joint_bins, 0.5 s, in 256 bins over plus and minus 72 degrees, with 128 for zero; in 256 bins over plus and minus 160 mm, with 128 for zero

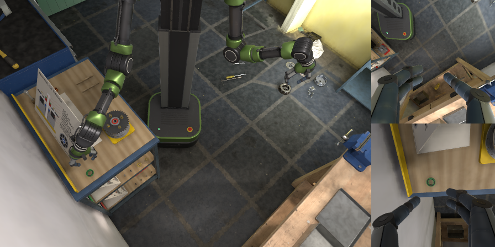R joints 16 31 58 -31 -53 -134, 682 -451 1022, 5 -9 -99, -63 77 -10, 50, tips 0 -34 145, 12 34 147, -12 33 147. L joints 53 8 125 -22 -97 -155, 308 583 1199, 0 0 -100, 4 100 0, 40, tips 0 29 145, 12 -28 147, -12 -28 146. Torso joints 845. Base. Camera 1049 -57 2176, -44 7 -89, 2 100 7

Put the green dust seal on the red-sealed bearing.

129 129 117 130 144 123 102 128 128 128 128 128 128 128 128 128 128 128 128 128 128 128 81 128 128 128 128 128 128 128 128 128 128 128 128 128
